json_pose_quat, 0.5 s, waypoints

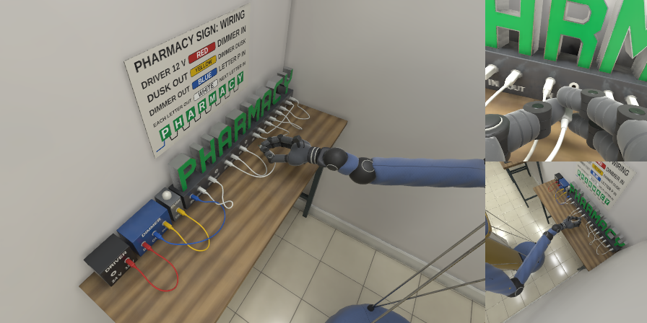R 770 -219 895, 96 4 -27, 8 -99 13, 0, tips 0 -12 176, 15 0 175, -15 12 179. Base. Camera 427 470 1608, 38 -58 -72, -83 -56 1
{"arm": {"position": [0.770, -0.219, 0.895], "rotation": [0.031, 0.795, 0.071, 0.602], "gripper": 0.000, "thumb": [0.000, -0.012, 0.176], "index": [0.015, 0.000, 0.175], "middle": [-0.015, 0.012, 0.179]}, "base": [0.000, 0.000, 0.000]}

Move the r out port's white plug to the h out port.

{"arm": {"position": [0.738, -0.168, 0.912], "rotation": [0.031, 0.794, 0.071, 0.602], "thumb": [0.000, -0.002, 0.172], "index": [0.015, 0.000, 0.174], "middle": [-0.015, -0.004, 0.172]}}
